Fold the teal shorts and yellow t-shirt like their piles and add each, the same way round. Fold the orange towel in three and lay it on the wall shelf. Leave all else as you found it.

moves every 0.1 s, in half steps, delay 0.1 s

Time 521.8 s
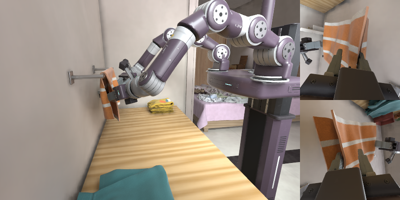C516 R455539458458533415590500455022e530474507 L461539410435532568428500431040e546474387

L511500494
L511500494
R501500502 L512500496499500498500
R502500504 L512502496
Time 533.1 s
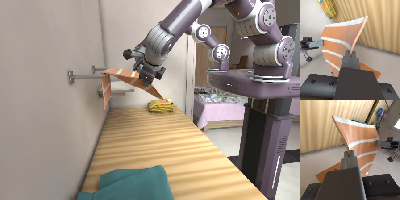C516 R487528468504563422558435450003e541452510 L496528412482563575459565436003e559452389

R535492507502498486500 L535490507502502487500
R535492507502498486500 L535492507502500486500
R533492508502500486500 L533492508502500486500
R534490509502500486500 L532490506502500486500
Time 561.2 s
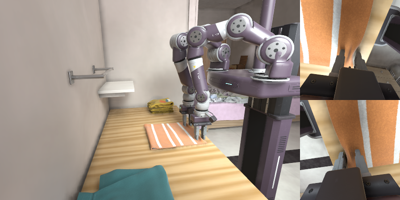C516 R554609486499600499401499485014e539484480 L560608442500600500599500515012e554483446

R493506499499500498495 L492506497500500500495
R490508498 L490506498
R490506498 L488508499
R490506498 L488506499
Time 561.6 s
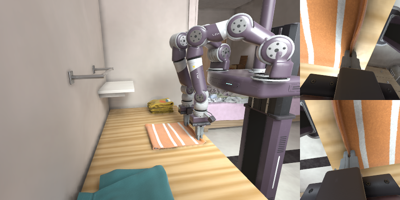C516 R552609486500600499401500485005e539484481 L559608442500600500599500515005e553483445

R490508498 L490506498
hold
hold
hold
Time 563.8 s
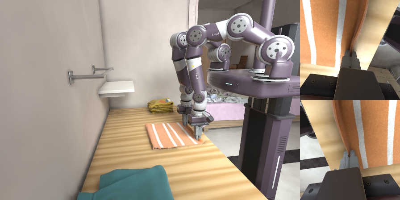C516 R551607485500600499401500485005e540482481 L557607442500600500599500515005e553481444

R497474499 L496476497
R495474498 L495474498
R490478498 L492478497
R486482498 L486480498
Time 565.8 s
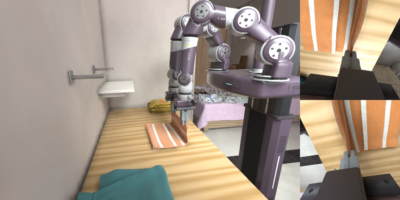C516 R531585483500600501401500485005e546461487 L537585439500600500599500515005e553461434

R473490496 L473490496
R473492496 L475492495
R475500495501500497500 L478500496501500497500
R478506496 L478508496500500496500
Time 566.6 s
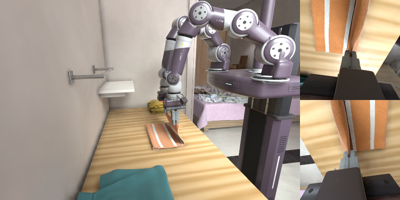C516 R518585481504600502401505485005e542464487 L525585437505600499599496515005e550464431

R476510497 L478508496500500496500
R478510496501500497500 L478508496
R478508496502500495500 L478510498498502496500
R478510498 L478512498500500496500
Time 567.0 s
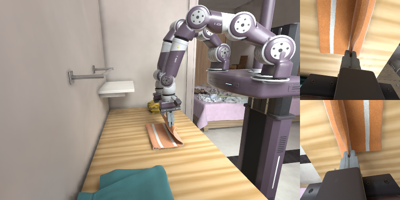C516 R514587480508600503401508485005e539468487 L521587436507600498599493514005e547468430

R478516498501500497500 L478516498500500496500
R478520498500500496500 L478520498498500496500
R478520496500500496500 L478520496498500496500
R479520495501500497500 L478520496500500496500
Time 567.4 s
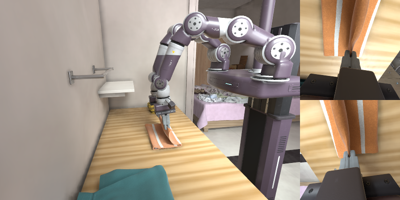C516 R508590479511599503402511485005e535474487 L515590435511599497598489515005e544475429

R480520497503500496500 L480520497500500496500
R480520497 L481520499500500496500
R480520497501500497500 L480520497
R480520497500500496500 L482520496499500498500
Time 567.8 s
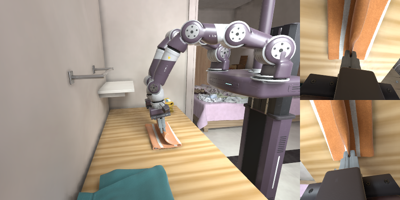C516 R504595478514599505402514486004e533480486 L510595435514599497598486515005e542482428

R485520497 L485520497498500496500
R487520498501500497500 L487520498500500496500
R490520498 L488520499
R487518498501500497500 L490520498501500497500
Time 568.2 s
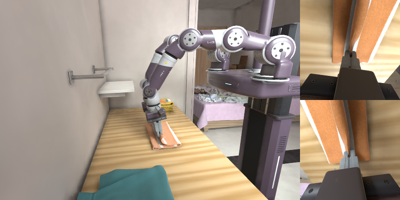C516 R500599478517598505403517486004e531487486 L507599434517598497598483515005e540489428

R487518498 L487518498
R490518498501500497500 L490516498499500498500
hold
hold
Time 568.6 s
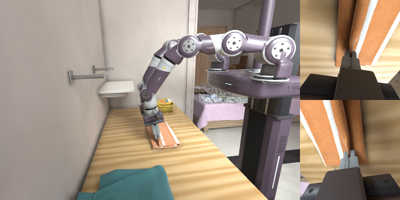C516 R498602477518598506403519486004e529492486 L505602434519598497597482515005e539494427

hold
hold
hold
R497502499500498500514 L497502499499500498514
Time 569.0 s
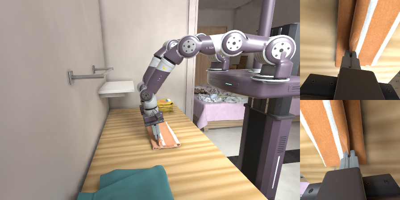C516 R498602477518598506403519486004e529492486 L505602434518598497597482515005e539494427

R493500499 L495502498
R493500499497500499500 L495500498
R493500499498500501497 L493500499
R490500498499500503500 L491500500501500502500
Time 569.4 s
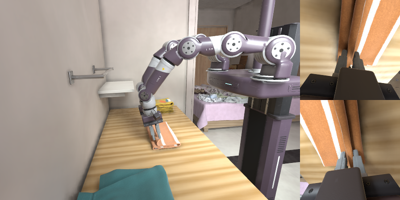C516 R496602477518598505403519485016e529493486 L503602433519598496597482515019e539496427

R487500498499500503500 L490500498502500504500
R486500498497500504500 L487500498502500504500
R487500498498500505500 L486500498500500504500
R487500498 L487500498501500506500
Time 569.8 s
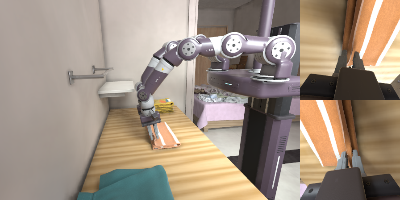C516 R493601477516599504402516485016e529493486 L500601433517599497598484515019e539496427

R487500498500500504505 L487500498
R486498498498500505500 L487500498500500504500
R487498498498500505500 L487498498501500506500
R493500499500500504497
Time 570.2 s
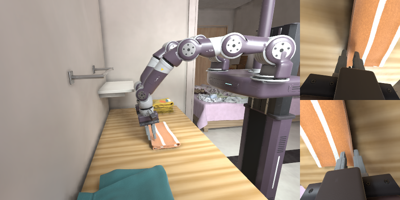C516 R490601476513599503402513485021e528494486 L497601433513599498598488514019e539496426

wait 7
L502500499
hold
hold
R516492496499502503538 L514494509499500503538
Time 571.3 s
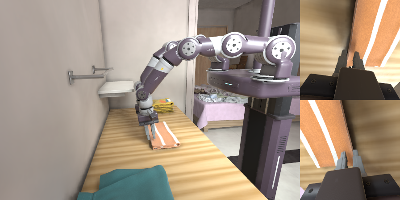C516 R489601476512599503402512485018e528494486 L497601432512599498598488514019e539496426

R529484491498502505500 L526486516501498506500
R536482490497500506500 L530484518502498508500
R536484490498500505500 L530486518501500506500
R534492496500500504500 L532492513500500504500
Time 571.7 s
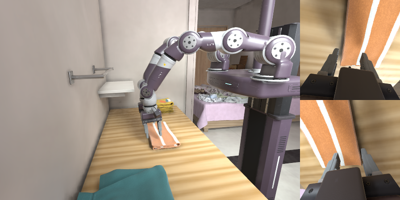C516 R496597474507600502401507485056e531485485 L502598436507600499599493515057e541487429

R532498501499500503500 L532496506500500504500
R533500503499500503500 L534498505
R534500505499500503500 L532500506501500502500
R534500505499500503500 L531502504502500504500
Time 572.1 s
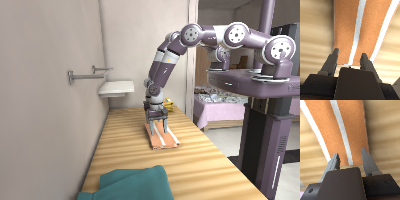C516 R502597475505600501401505485056e534480484 L508597437505600499599495515057e543481430

R531500504497500504500 L531500504502500504500
R534500505499500503500 L534500505502500504500
R534500505499500503500 L534500505
R531500504499500503500 L533500503499500503500
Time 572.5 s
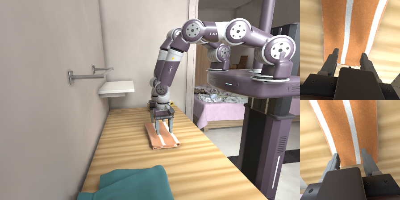C516 R509597476502600500401502485056e536476485 L515597439502600500599498515057e545477431

R532500506499500503500 L533500503499500503500
R530508505 L531508504501500502500
R527516504 L527516504
R526520502 L524522503
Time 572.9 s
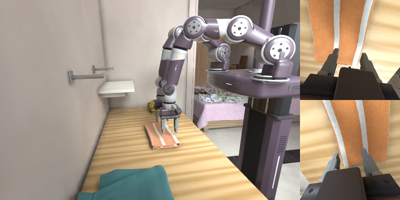C516 R516598477500600499401500485056e538476484 L522598439500600500599500515057e546476433

R524522503 L522522502
R514524502 L514522502
R507524501 L507524501
R502524499 L504526500
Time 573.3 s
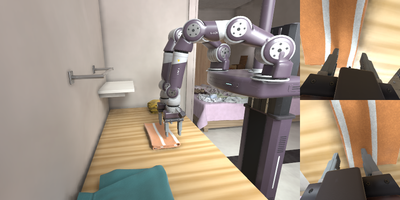C516 R519602477501600500401501485056e537479484 L525602440500600500599500515057e545480434

R500524500 L502524499
R501516502 L500514500
R503506501
hold
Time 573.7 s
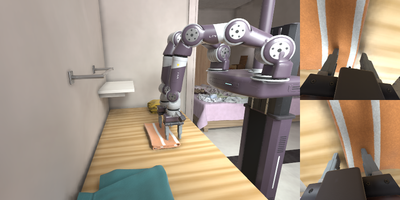C516 R519606477501600499401501485056e537482483 L525606440500600500599500515057e545483434

L502502499
hold
R502504499 L502504499
R502506499 L502506499
R503508501
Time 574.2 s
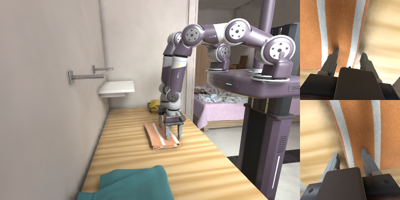C516 R519606477500600499401500485056e537482483 L525606440500600500599500515057e545483434

R501508502
R502508499 L501506502
hold
R503506501
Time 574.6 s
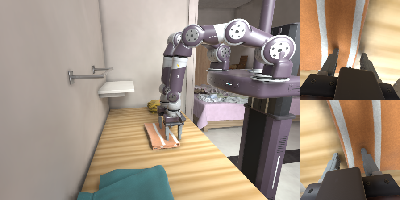C516 R519607477500600499401500485056e536483483 L525607440500600500599500515057e545483434

R503506501500500500500 L502506499
R503508501
hold
hold
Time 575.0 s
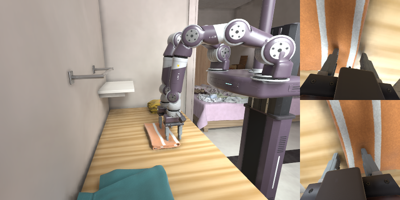C516 R519607477499600499401499485056e536483483 L525607440500600500599500515057e545483434

L502506499
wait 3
R503508501501500502500 L502508499501500502500
R503508501500500504500 L502508499501500506500
R503508501498500505500 L502508499502500508500
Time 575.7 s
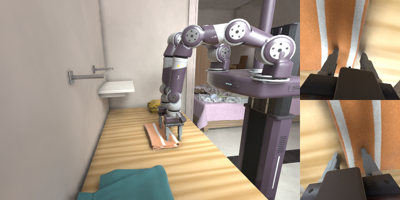C516 R519607477497600499401497485056e537483483 L525607440497600501599503515056e545483435

R503510501498500505500 L503508501502500508500
R503510501497500506500 L502508499502500508500
R503508501497500508500 L502508499501500506500
L503506501502500504500
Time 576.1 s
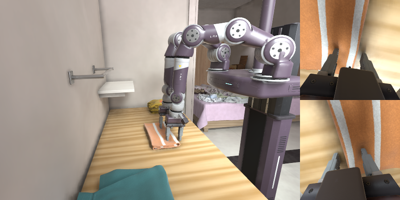C516 R519608477491600497402490485056e537483483 L525607440491600503599509515057e545483434

hold
L502506499
hold
R502506499501502497460 L500506500499500498460
R497506499501502497460 L497506499499500498460
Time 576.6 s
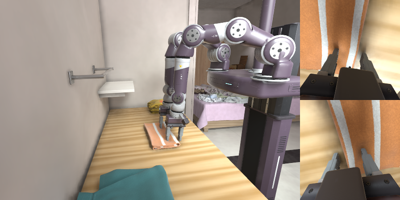C516 R519608477490599497402490485053e537483483 L525607440490599503598509515057e545483434

R496508500501500497462 L493506499500500500460
R496508500 L495508498499500498490
R493508499 L495508498499500498492
R488508499500500500500 L490508498500500500492
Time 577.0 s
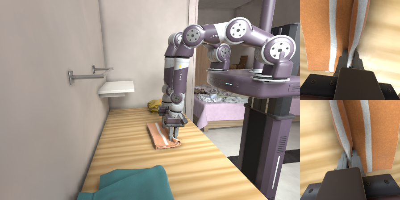C516 R518607477491600497402490485014e537483483 L524607440490599503599509514013e545483434

R488508499 L487508498500500500494
R488508499 L487508498500498500494
R488508499 L490508498500500500495
R490508498 L493508499499500498495
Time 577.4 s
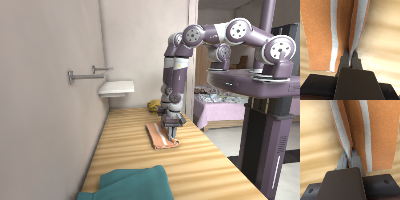C516 R516607477491600497402490485014e537483484 L522607439490599503598510515011e545483433

L496508497499500498495
hold
hold
hold
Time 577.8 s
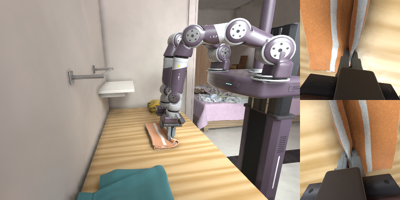C516 R515607477491600497402490485014e537483484 L521607439490599502598509515010e544483433

R498500501499500503500 L499502498502500504500
R496492502498500505500 L496494497503500505500
R496488502499500507500 L497492495501500506500
R496484502499500507500 L498490496502500508500
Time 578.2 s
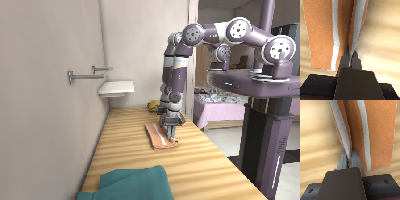C516 R514605477487599496402487485013e537481484 L520605439487599504598512515010e545481433

R496480502498498510500 L496484497503500510500
R496478502497498511500e496476502 L495478498504500512500e514478493
R496478500497500511500e498476501 L496476497504502512500e516478492
R496478500498500513500e507480505 L495476496502502512500
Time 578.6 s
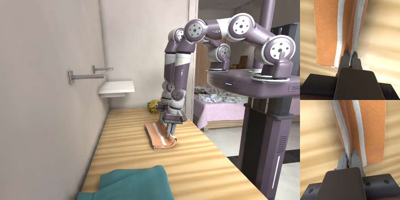C516 R513600477480598493403479485013e538476484 L519600439479598506597520515010e547477431

R494476501496500513500 L494476497502500512500
R496476500496500513500 L495476496502500512500
R494476501498500513500 L496476497503502514500
R496476500498500513500 L495476498503500514500
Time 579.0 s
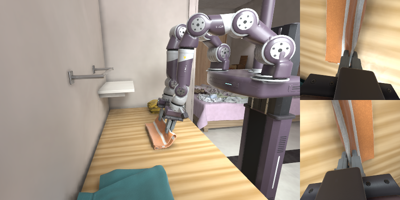C516 R512594476470595490406468486013e540472485 L518594439469595509594529514010e549473430

R494474501498500513500 L494474497502500512500
R494472501497500511500 L494472497501502511500
R494470501498500510500 L494470497500502513500
R494470501498500510500 L494470497500500513500
